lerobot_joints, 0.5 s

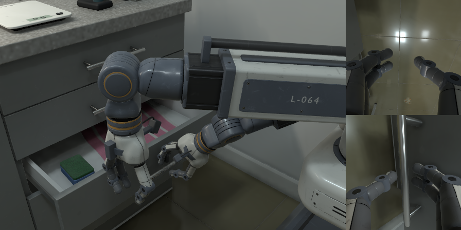R joints -51 69 98 -37 -40 71, 508 250 34, 64 17 -75, 76 -1 64, 23, tips 0 -19 145, 12 22 147, -12 20 147. L joints 44 94 36 0 -94 -44, 375 489 191, 0 0 -100, -100 0 0, 33, tips 0 26 145, 12 -25 147, -12 -25 147. Torso joints 351. Camera -40 794 667, 60 -61 -51, -71 -70 0
{"right_j1.pos": -51.3, "right_j2.pos": 69.1, "right_j3.pos": 97.6, "right_j4.pos": -37.1, "right_j5.pos": -39.9, "right_j6.pos": 70.8, "right_grip.pos": 18, "right_thumb_x.pos": 0.0, "right_thumb_y.pos": -18.7, "right_thumb_z.pos": 145.1, "right_index_x.pos": 11.5, "right_index_y.pos": 21.7, "right_index_z.pos": 147.0, "right_middle_x.pos": -11.5, "right_middle_y.pos": 20.2, "right_middle_z.pos": 146.8, "left_j1.pos": 44.5, "left_j2.pos": 94.1, "left_j3.pos": 35.6, "left_j4.pos": 0.0, "left_j5.pos": -94.0, "left_j6.pos": -44.5, "left_grip.pos": 26, "left_thumb_x.pos": 0.0, "left_thumb_y.pos": 25.8, "left_thumb_z.pos": 145.3, "left_index_x.pos": 11.5, "left_index_y.pos": -24.7, "left_index_z.pos": 146.6, "left_middle_x.pos": -11.5, "left_middle_y.pos": -24.7, "left_middle_z.pos": 146.6, "t1.pos": 350.7}

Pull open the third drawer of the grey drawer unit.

{"right_j1.pos": -51.8, "right_j2.pos": 69.9, "right_j3.pos": 90.9, "right_j4.pos": -36.7, "right_j5.pos": -40.8, "right_j6.pos": 70.6, "right_grip.pos": 28, "right_thumb_x.pos": 0.0, "right_thumb_y.pos": -26.3, "right_thumb_z.pos": 144.8, "right_index_x.pos": 11.5, "right_index_y.pos": 25.2, "right_index_z.pos": 146.5, "right_middle_x.pos": -11.5, "right_middle_y.pos": 25.7, "right_middle_z.pos": 146.2, "left_j1.pos": 44.5, "left_j2.pos": 94.1, "left_j3.pos": 35.6, "left_j4.pos": 0.0, "left_j5.pos": -94.0, "left_j6.pos": -44.5, "left_grip.pos": 27, "left_thumb_x.pos": 0.0, "left_thumb_y.pos": 25.8, "left_thumb_z.pos": 145.3, "left_index_x.pos": 11.5, "left_index_y.pos": -24.6, "left_index_z.pos": 146.6, "left_middle_x.pos": -11.5, "left_middle_y.pos": -24.7, "left_middle_z.pos": 146.6, "t1.pos": 350.6}
